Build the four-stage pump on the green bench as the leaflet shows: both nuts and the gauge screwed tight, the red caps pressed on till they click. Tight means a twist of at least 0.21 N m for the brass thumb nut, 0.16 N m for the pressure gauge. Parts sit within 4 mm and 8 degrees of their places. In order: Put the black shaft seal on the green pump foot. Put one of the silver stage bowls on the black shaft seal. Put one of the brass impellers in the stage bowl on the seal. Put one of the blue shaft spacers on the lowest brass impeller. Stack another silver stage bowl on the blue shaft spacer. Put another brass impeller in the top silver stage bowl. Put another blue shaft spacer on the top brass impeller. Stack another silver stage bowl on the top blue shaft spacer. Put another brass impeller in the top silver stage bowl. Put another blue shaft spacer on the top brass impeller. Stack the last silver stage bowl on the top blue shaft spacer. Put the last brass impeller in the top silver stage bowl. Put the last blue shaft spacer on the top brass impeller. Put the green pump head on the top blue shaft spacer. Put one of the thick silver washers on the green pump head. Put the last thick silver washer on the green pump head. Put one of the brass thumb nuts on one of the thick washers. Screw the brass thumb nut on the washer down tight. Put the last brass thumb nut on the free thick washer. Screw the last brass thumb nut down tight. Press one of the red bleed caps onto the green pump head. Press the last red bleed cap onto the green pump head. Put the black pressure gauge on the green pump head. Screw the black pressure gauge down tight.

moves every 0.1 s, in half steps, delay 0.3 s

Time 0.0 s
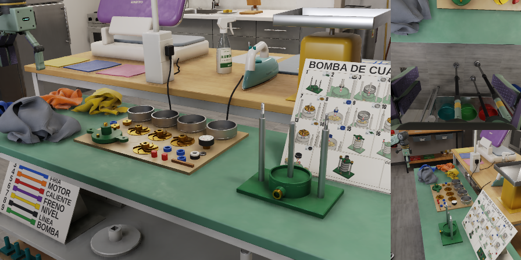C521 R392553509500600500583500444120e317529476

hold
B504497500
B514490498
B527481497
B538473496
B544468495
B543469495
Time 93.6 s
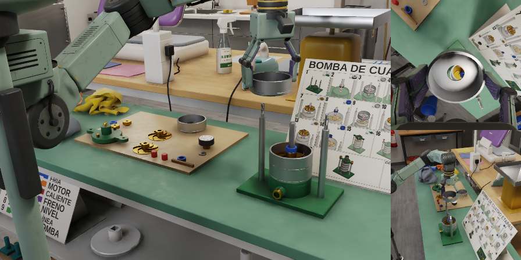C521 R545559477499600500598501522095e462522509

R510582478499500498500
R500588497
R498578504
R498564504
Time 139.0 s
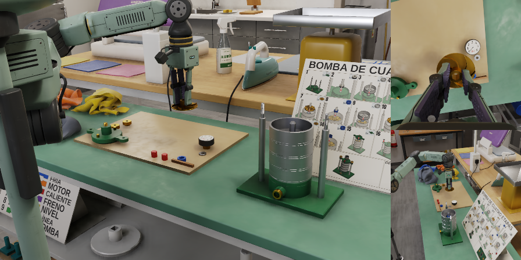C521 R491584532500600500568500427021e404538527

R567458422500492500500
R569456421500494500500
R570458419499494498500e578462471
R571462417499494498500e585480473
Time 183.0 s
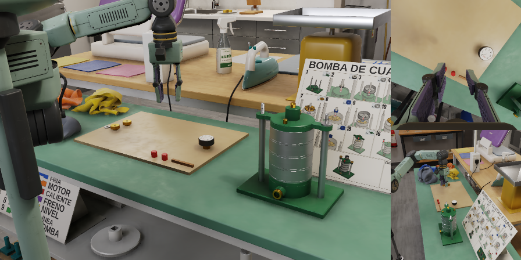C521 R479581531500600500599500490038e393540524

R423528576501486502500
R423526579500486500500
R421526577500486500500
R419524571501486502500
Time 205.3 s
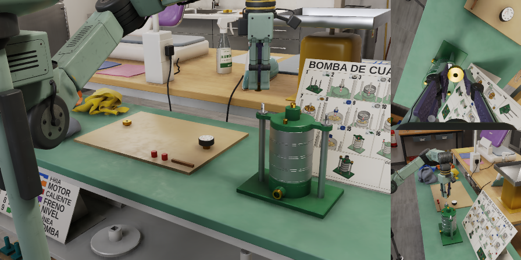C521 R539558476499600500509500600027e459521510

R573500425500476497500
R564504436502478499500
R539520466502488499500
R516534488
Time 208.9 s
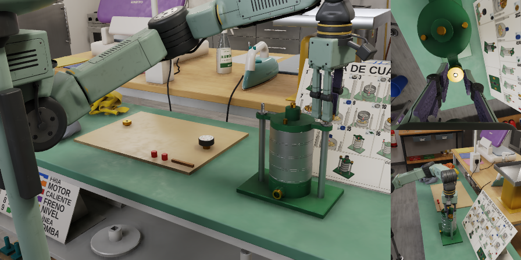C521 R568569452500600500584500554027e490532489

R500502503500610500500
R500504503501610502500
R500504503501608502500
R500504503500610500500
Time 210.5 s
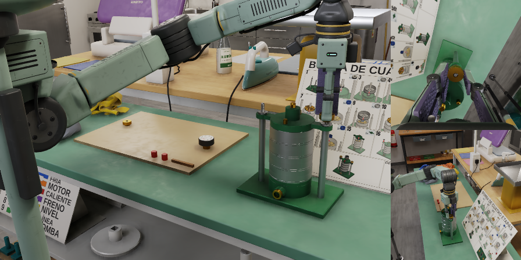C521 R568569452500600500473500404027e491537490

R498498501502492499500
R500500500500452500500
R500500500500408500500
R500500500500384500500
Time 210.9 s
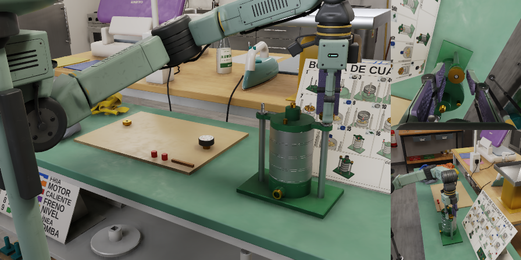C521 R568570452500600500475500403039e491537490

R500500500500380500500
R500500500500380500500
R501500502500382500500
R498500501500384500500
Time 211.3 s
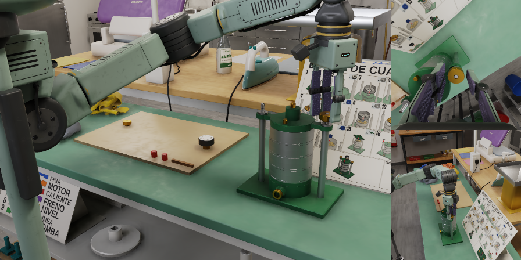C521 R568570452500600500541500409039e490535489

R498502501500382500500
R500500500499382498500
R500500500499378498500
R500500500500380500500
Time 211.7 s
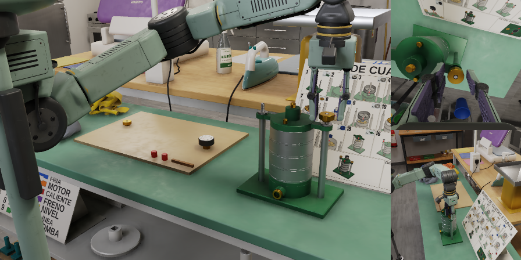C521 R568570452500600500593500463039e489533489

R500498500500382500500
R502498499500382500500
R501500502500382500500
R500500500500380500500
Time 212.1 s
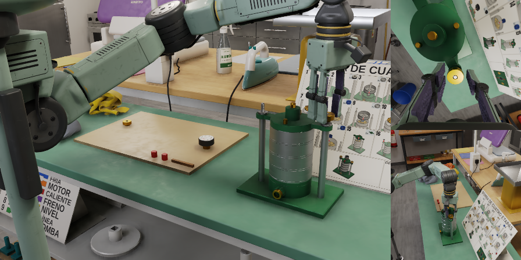C521 R568570452500600500582500558039e488530489

R500500500500380500500e499496498
R500500500500382500500
R500500500500380500500
R500498500500378500500e501502502
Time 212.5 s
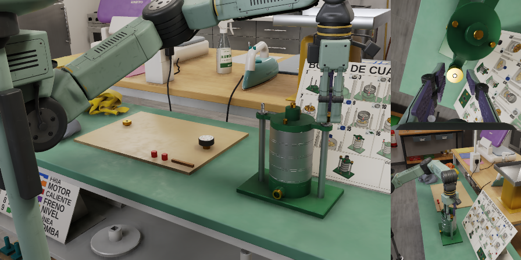C521 R568570452500600500508500600039e487526487

R500498497500382500500
R500502500500380500500e501504502
R500500500502382499500e500506503
R500500500500382500500
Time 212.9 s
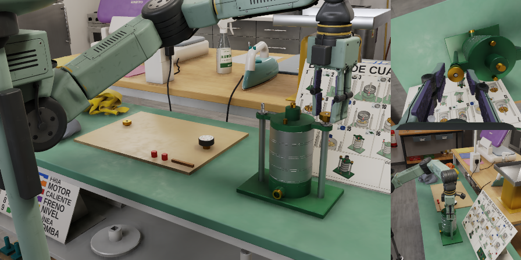C521 R568569452500600500436500577039e487525487

R500500500500382500500
R500500500500382500500
R500500500500388500500
R502500499500428500500
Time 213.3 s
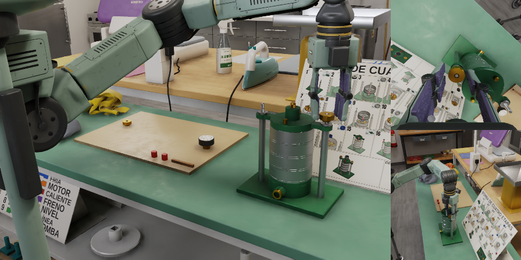C521 R569570452500600500401500488039e487526487

R502500499500476500477
hold
hold
hold
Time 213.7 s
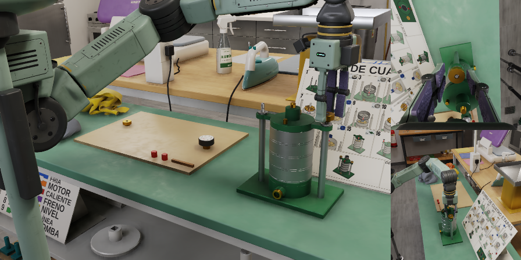C521 R569570452500600500427500431039e486522486

hold
hold
R503500503499508498500
R503500503499548498500
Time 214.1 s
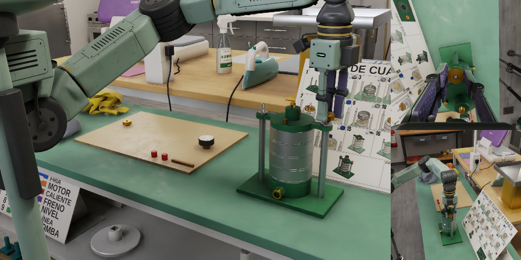C521 R568570452499600500427500431028e486522485

R503500503500594500500
R504500505502616499500
R504500505500620500500
R504500505499620498500
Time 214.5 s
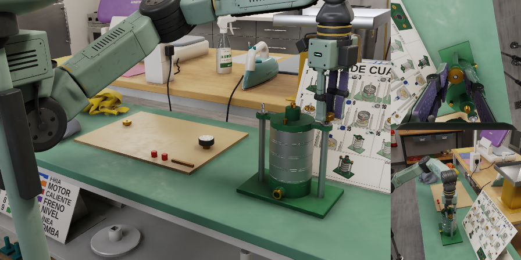C521 R568570452500600500418500443028e486523486

R504500505499620498500
R504500505500622497500
R504500505500624497500
R505500503500620497500
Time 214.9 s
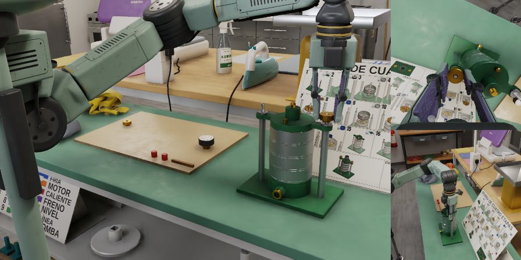C521 R568570452499600500406499535028e487527487

R504500502499620498500
R504500502499620498500
R504500502499622498500
R504500502499624498500
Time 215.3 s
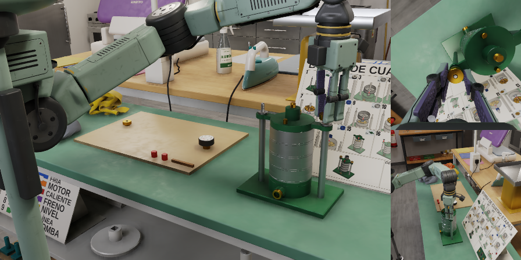C521 R568570452499600500468500595027e489530489

R504500502499624498500
R504500502499624498500
R503500500500622500500
R503500500500622500500
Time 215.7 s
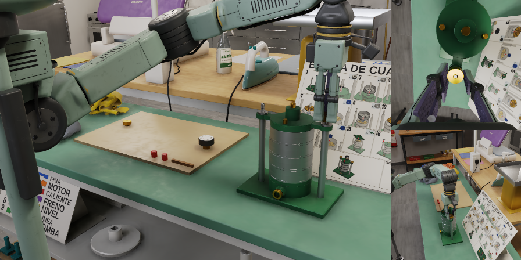C521 R568570452500600500554500584027e490533489

R503500500500624500500
R503502500500620500500
R503502500500620500500
R503502500500620500500e497494500
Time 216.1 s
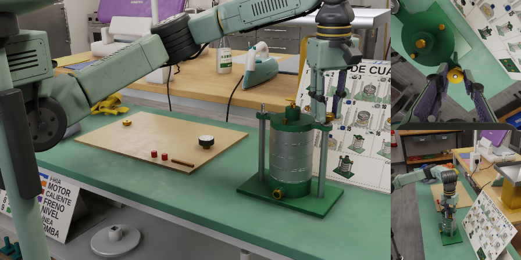C521 R568570452500600501599500511027e491536489

R501502502500620500500
R501502502500624500500
R501502502501622502500
R501502502500620500500
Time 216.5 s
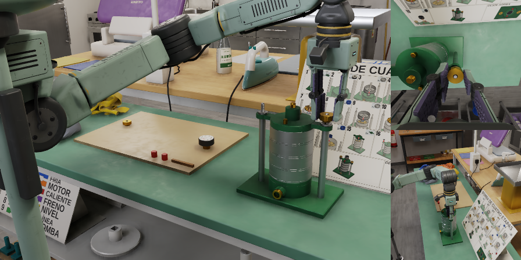C521 R568570452500600500572500430027e491537489

R500502503500614500500
R500502503500570500500
R500502503500528500500
hold
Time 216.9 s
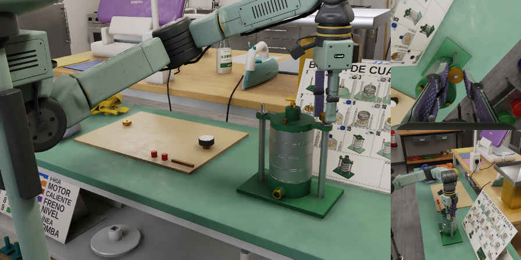C521 R568570452500600500491500400027e491538490

hold
R501502504500500500515
R501502504500500500512
hold
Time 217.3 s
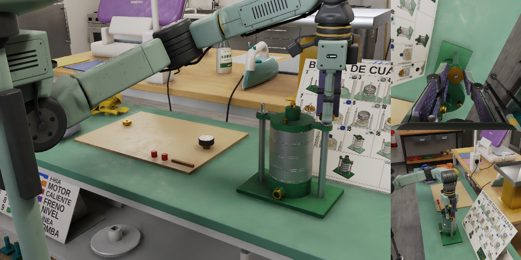C521 R568570452500600500470500405027e492539490

hold
R499500498500492500500
R502500499500452500500
R502498499500408500500
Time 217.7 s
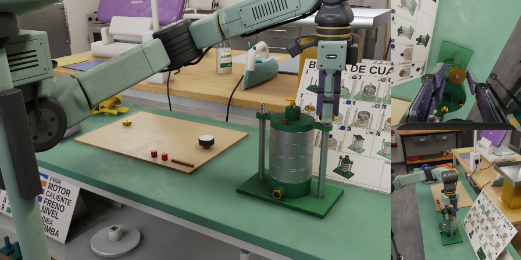C521 R568570453500600500470500405040e491539490

R500498500500384500500
R498500501500378500500
R500500500500378500500
R500500500500380500500
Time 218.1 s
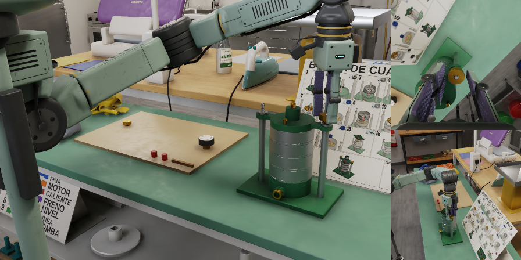C521 R568570452500600500514500401040e491538490

R500500500500380500500
R501500502500382500500
R501498502500382500500
R500498500500382500500
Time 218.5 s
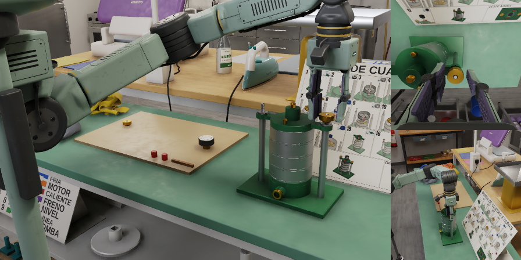C521 R568570452500600500587500450040e490535490

R500500500500382500500
R500500500500380500500
R500502500499380498500
R500502500499382498500
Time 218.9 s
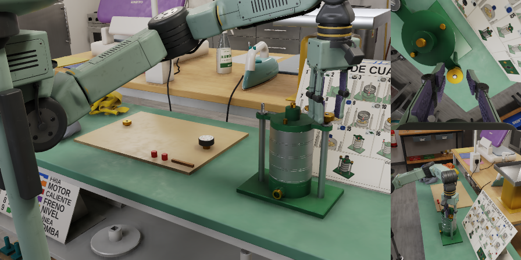C521 R569570452500600500594500535040e490533489

R500500500500382500500
R500498500500380500500
R499500498500382500500
R497500500500380500500
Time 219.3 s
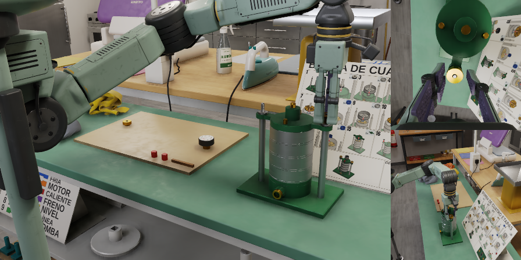C521 R569570452500600500532500595040e488530489

R500500500500380500500e497492497
R500498500500378500500e503504500
R500500500500378500500
R500500500500378500500e501504502
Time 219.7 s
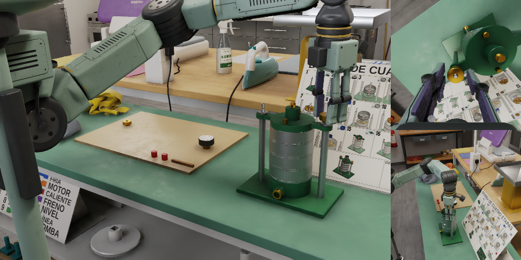C521 R568570452500600500457500590040e487526488

R500500500500380500500
R500500500500380500500
R500498500500380500500
R502498499500390500500
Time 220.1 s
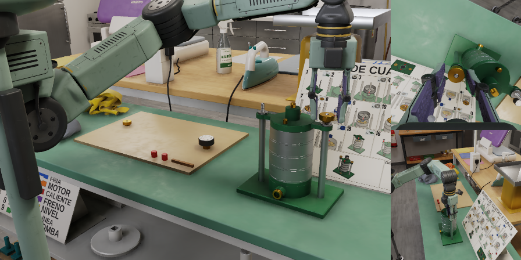C521 R568570452500600500401500512040e487526488

R500500500500430500500
R500500500500472500476
hold
hold
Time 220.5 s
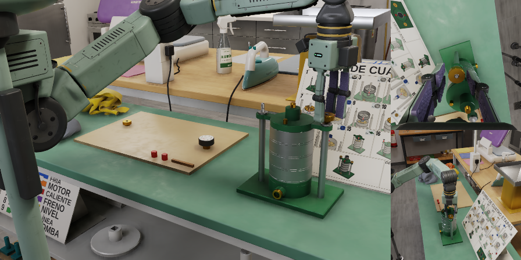C521 R569570452500600500423500436040e486523486

hold
hold
hold
hold
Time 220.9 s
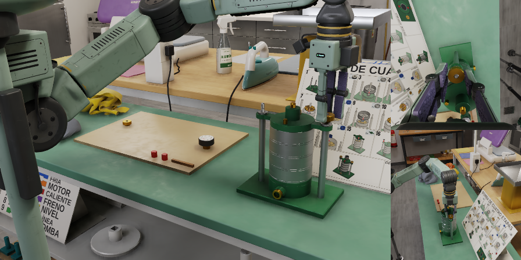C521 R568570452500600500427500432029e486522486

hold
R503500503500508500500
R503502503500550500500
R501502504499594498500
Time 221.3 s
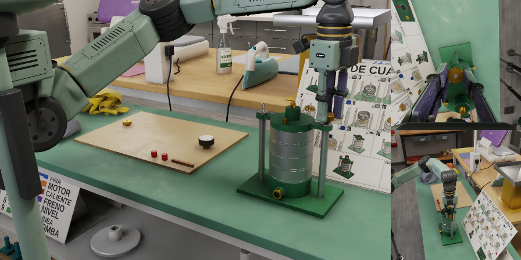C521 R568570452499600500427500432027e486522486

R501502504499616498500
R501502504502620499500
R503502503502620499500
R503502503500620500500
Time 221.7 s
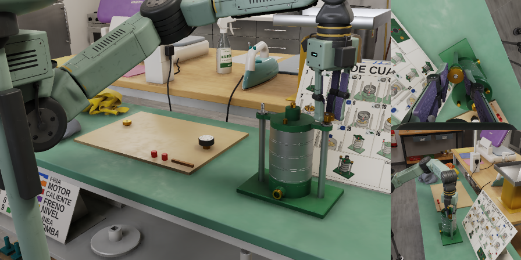C521 R568570452500600499404500472027e486524487

R503502503500622500500
R503502503500620500500
R503502503500624500500
R503500503499624498500
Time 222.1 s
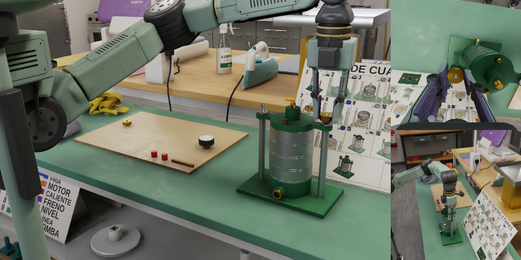C521 R568570452499600500417499556027e488528488

R501500502499624498500
R501500502500622500500
R501500502500624500500
R501500502500620500500
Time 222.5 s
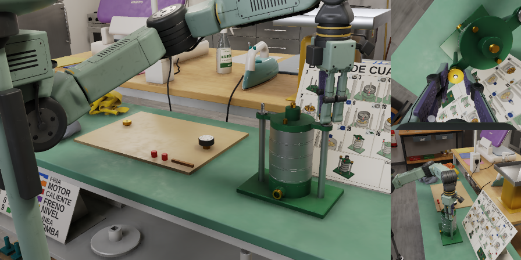C521 R568570452500600500491500600027e489531489

R501500502500618500500
R501500502500620500500
R501500502500620500500
R501500502500622500500
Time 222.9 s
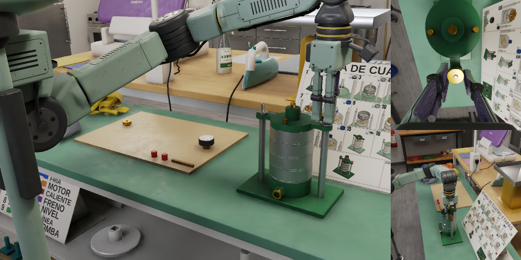C521 R568570452500600501573500569027e490534490

R501500502500620500500
R500500500500618500500e500498500
R500500500500620500500
R501500502500622500500
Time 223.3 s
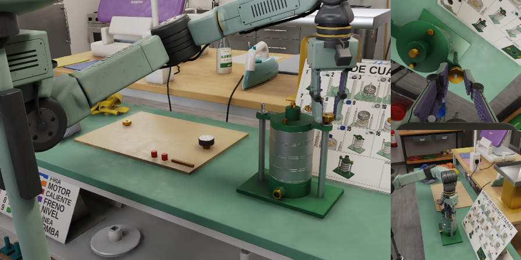C521 R568570452500600500599500487027e491537490

R501500502500620500500
R500500503500620500500
R500502503500618500500
R500502503500610500500
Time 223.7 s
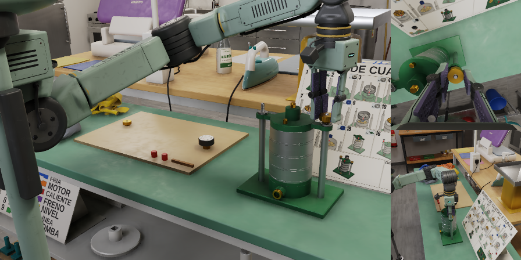C521 R568570452500600500552500415027e491537490

R500502503500572500500
R500502503500528500500
hold
hold
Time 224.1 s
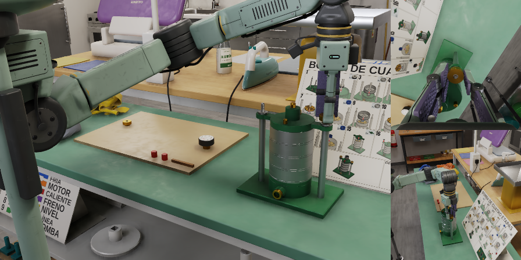C521 R568570452500600500474500404027e492539490

R500502503500500500514
R500502503500500500512
hold
hold
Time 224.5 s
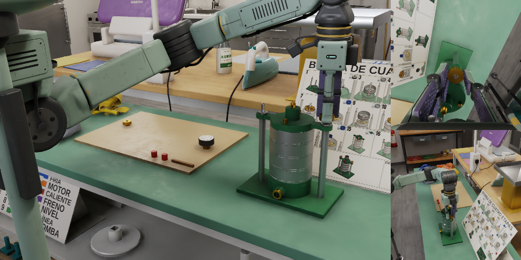C521 R568570452500600500468500405027e492539490

R502498499500490500500
R502498499500450500500
R500500500500406500500
R500500500500384500500
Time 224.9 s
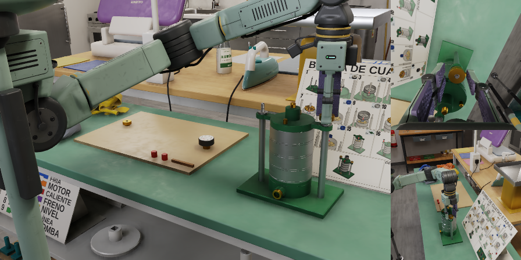C521 R568571453500600500469500405039e492540490

R500500500500380500500
R500500500500380500500
R500500500500380500500
R500500500500380500500
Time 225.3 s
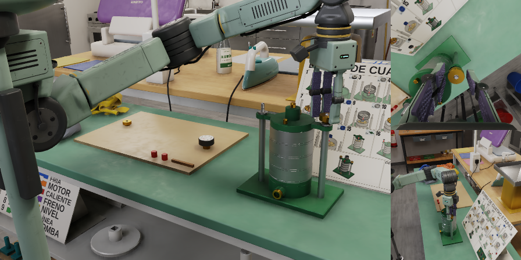C521 R568570452500600500536500407039e491538490

R500500500500378500500
R500502500500378500500
R501500502500382500500
R500498500500378500500
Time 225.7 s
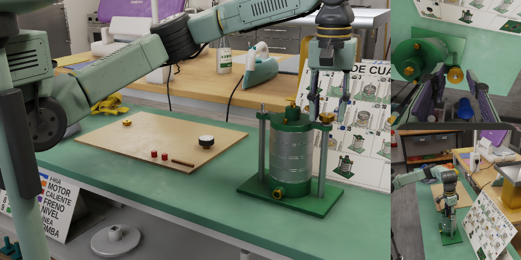C521 R568570452500600500595500469039e490536490

R499498498499380498500
R499500498500382500500
R500500500500380500500
R500500500500380500500
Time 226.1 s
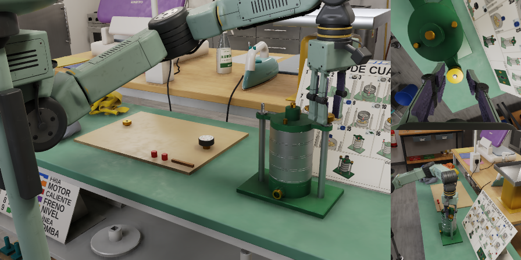C521 R568570452500600500584500555039e490533489

R498500501500378500500
R498500501500380500500
R500498503500382500500
R501498502500380500500
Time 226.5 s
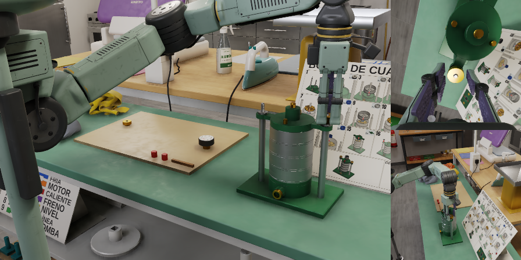C521 R568570452500600500510500599039e488529488

R503500500500378500500e500498497
R502500499502378499500
R500502500500380500500e497496500
R497500500500378500500e501506504
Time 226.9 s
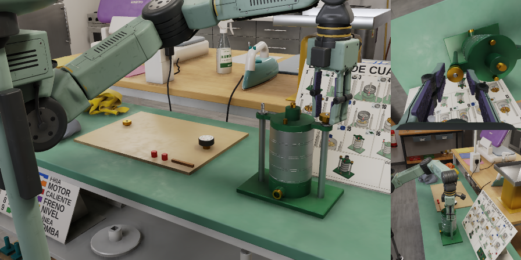C521 R568570453500600500438500578039e487526488

R500502500500378500500
R500500500500380500500
R500498500500386500500
R500498500500428500500
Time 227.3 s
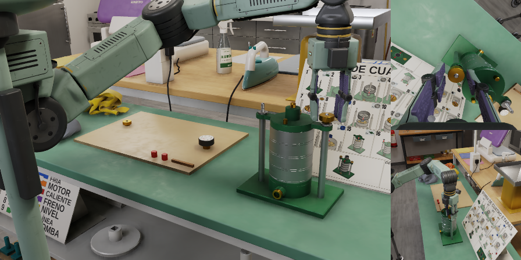C521 R568571452500600500400500490039e487526488

R500500500500474500477
hold
R500500500
hold
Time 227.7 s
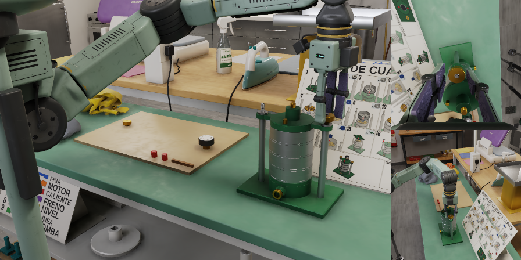C521 R568570452500600500427500432039e486523486

hold
hold
hold
hold
